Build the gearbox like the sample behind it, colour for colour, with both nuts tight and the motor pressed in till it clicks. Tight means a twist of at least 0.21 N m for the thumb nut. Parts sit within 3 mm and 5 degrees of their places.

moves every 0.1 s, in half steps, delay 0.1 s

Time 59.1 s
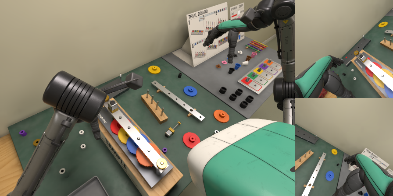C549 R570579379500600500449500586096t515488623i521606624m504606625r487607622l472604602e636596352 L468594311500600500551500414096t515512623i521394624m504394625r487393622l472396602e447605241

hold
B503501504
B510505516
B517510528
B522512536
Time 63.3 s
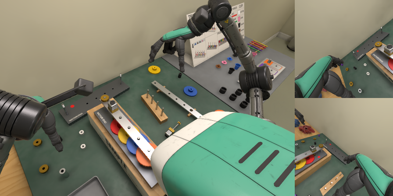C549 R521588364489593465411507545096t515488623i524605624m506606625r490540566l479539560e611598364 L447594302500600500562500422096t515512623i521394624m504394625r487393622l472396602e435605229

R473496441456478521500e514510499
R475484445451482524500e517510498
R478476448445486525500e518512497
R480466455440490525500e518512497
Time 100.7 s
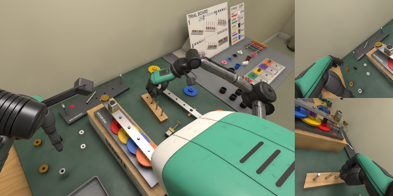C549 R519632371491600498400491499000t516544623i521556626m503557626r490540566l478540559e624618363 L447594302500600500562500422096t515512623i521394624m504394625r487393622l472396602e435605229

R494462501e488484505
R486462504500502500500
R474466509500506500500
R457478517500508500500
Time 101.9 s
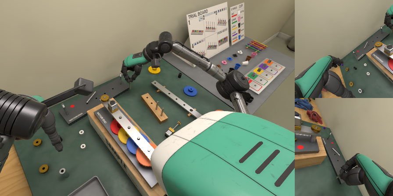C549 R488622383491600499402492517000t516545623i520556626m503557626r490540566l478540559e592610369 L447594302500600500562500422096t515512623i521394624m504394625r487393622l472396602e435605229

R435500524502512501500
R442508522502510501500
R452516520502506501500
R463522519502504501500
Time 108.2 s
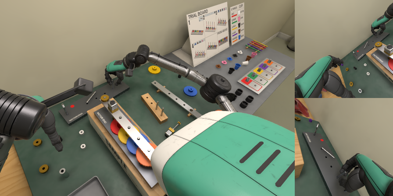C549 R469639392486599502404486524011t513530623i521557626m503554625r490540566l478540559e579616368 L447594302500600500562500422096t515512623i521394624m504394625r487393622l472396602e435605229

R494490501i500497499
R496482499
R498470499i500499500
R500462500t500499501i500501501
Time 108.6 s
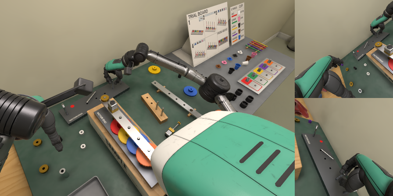C549 R468637392486599502404486524009t513530623i521554624m503554625r490540566l478540559e577615368 L447594302500600500562500422096t515512623i521394624m504394625r487393622l472396602e435605229

R500466500t500498501
R500474500t500498501i500501501
R500482500t500498500i500501500
R500488500
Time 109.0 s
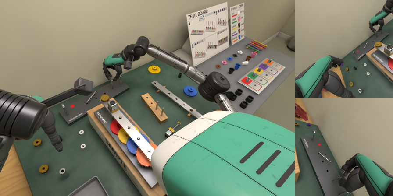C549 R468630392486599502404486524012t513528624i521555626m503554625r490540566l478540559e576612367 L447594302500600500562500422096t515512623i521394624m504394625r487393622l472396602e435605229

Rt500499500
hold
hold
R507496498500500497500
R514492496501498496500
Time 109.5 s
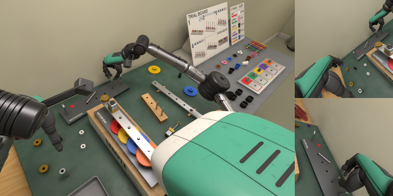C549 R469629392487599502404487524013t513527624i521556625m503554625r490540566l478540559e575612367 L447594302500600500562500422096t515512623i521394624m504394625r487393622l472396602e435605229

R522488492499496494500
R533484488499494492500e519484503
R546478486499492489500
R558476481499490486500
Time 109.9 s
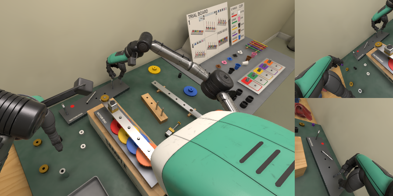C549 R476626390493600501402493520013t513527624i521556625m503554625r490540566l478540559e580609368 L447594302500600500562500422096t515512623i521394624m504394625r487393622l472396602e435605229

R566482471497490487500
R572490464499490492500
R574496458499490494500
R574500455500490497500
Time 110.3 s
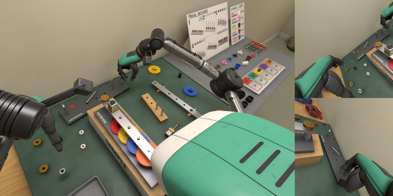C549 R489623384499600501401499513013t513527624i521556625m503554625r490540566l478540559e588609369 L447594302500600500562500422096t515512623i521394624m504394625r487393622l472396602e435605229

R575502453498490499500e574506499
R577504452498490499500
R578504450498490499500
R575504451498490499500
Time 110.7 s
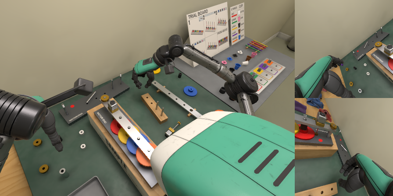C549 R506624373499600501400499506013t513527624i521556625m503554625r490540566l478540559e604611369 L447594302500600500562500422096t515512623i521394624m504394625r487393622l472396602e435606229

R570510454498490499500
R559518461498492499500
R541532472498494499500
R525544482e538508485
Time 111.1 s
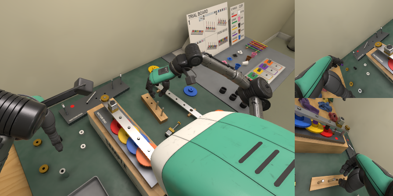C549 R520628364499600501400499499013t513527624i521556625m503554625r490540566l478540559e621615364 L447594302500600500562500422096t515512623i521394624m504394625r487393622l472396602e435606229

R512548492
R504542498
R500530500
R500518500
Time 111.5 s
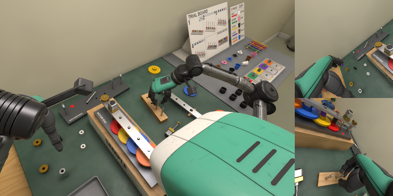C549 R522637363500600501400500499013t513527624i521556625m503554625r490540566l478540559e625616362 L447594302500600500562500422096t515512623i521394624m504394625r487393622l472396602e434606229

R500508500
hold
hold
hold
R506500499
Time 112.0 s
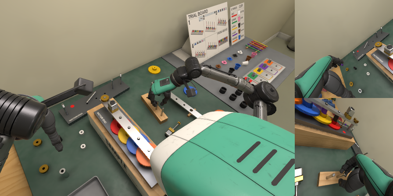C549 R522639363500600501400500499013t513527624i521556625m503554625r490540566l478540559e625617362 L447594302500600500562500422096t515512623i521394624m504394625r487393622l472396602e435606229

R508500499
R507498498
hold
hold
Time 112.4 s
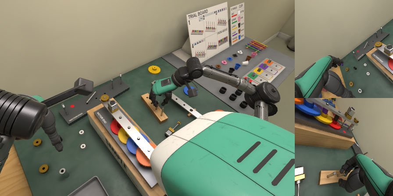C549 R523639363500600501400500499013t513527624i521556625m503554625r490540566l478540559e627617362 L447594302500600500562500422096t515512623i521394624m504394625r487393622l472396602e435606229

R500500500
Rt501506500
Rt500504501
Rt500504501
Rt500506500
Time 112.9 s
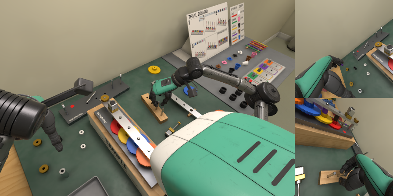C549 R523639363500600501400500499009t513531625i521556625m503554625r490540566l478540559e627617362 L447594302500600500562500422096t515512623i521394624m504394625r487393622l472396602e435606229

Rt501508499
Rt501509499
hold
hold
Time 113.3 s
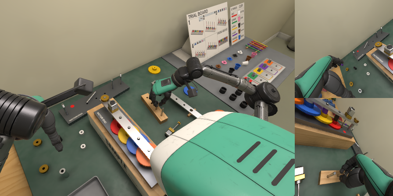C549 R523639363500600501400500499001t514539624i521556625m503554625r490540566l478540559e627617362 L447594302500600500562500422096t515512623i521394624m504394625r487393622l472396602e435606229

Rt501505499i500499500
Rt501507499i500498500
Rt502508498i500497499
Rt502508498i500495499
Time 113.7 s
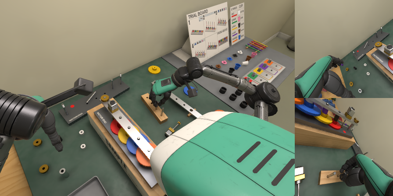C549 R523639363500600501400500499000t514542624i521557626m503554625r490540566l478540559e627617362 L447594302500600500562500422096t515512623i521394624m504394625r487393622l472396602e435606229

Rt502506497i500494498
Rt501503498i499493498
R500496500
R501490498
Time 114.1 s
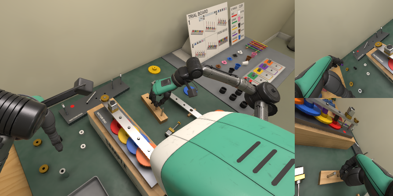C549 R523639363500600501400500499000t515544623i521554625m503555626r490540566l478540559e627617362 L447594302500600500562500422096t515512623i521394624m504394625r487393622l472396602e435606229

R501486498t500498501i500503500
R500486500
R500488500
R500490500i500503500
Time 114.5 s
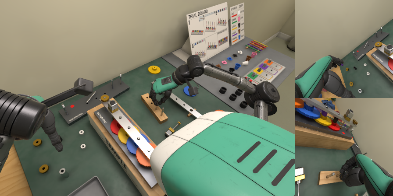C549 R523636363500600501400500499000t515542624i521556625m503554625r490540566l478540559e626616362 L447594302500600500562500422096t515512623i521394624m504394625r487393622l472396602e435606229

Ri500502501
Ri500500501
Ri500497500
hold
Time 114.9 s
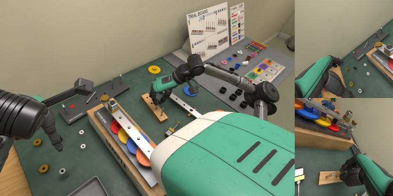C549 R523635363500600501400500499000t515541624i521558626m503554625r490540566l478540559e626616362 L447594302500600500562500422096t515512623i521394624m504394625r487393622l472396602e435606229

Ri499494498
Ri499494498
hold
Ri499498499
